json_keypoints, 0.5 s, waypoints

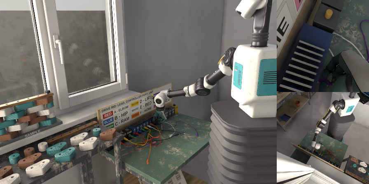R 414 -562 31, 53 17 -83, -66 -53 -52, 0, tips 16 35 105, 19 56 107, 6 45 62, -10 43 56, -22 42 51. Base. Camera 505 980 783, 1 -95 -30, -100 0 -4
{"arm": {"points": [350.8, -581.4, 130.8, 420.7, -556.0, 36.0, 407.2, -567.0, 25.3], "thumb": [16.1, 35.2, 105.2], "index": [18.6, 56.2, 107.3], "middle": [6.2, 45.1, 62.5], "ring": [-9.8, 43.2, 55.9], "little": [-21.9, 42.4, 50.8]}, "base": [0.0, 0.0, 0.000]}

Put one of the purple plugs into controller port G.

{"arm": {"points": [345.1, -581.9, 128.0, 417.1, -553.7, 35.7, 405.6, -566.2, 25.1], "thumb": [21.6, 54.0, 93.2], "index": [23.8, 36.2, 92.4], "middle": [6.2, 45.1, 61.8], "ring": [-10.3, 43.7, 55.5], "little": [-21.5, 42.4, 50.9]}, "base": [0.1, -0.2, 0.000]}
